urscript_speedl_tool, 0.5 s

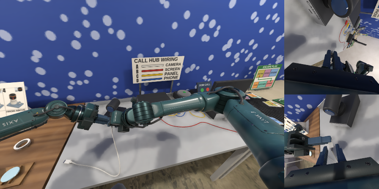R -134 352 300, -66 67 34, 75 57 32, 26. L -162 360 327, 79 57 24, 52 -82 23, 8. Base. Camera 504, 0 53 85, 100 0 0

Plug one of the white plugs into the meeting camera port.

speedl(in_tool([0.001, 0.000, 0.020, 0.00, 0.00, 0.00]), a=5) # right
rq_move(195) # right
speedl(in_tool([0.000, 0.000, 0.000, 0.00, 0.00, 0.00]), a=5) # left
rq_move(255) # left
set_base([0.000, 0.000, 0.000])
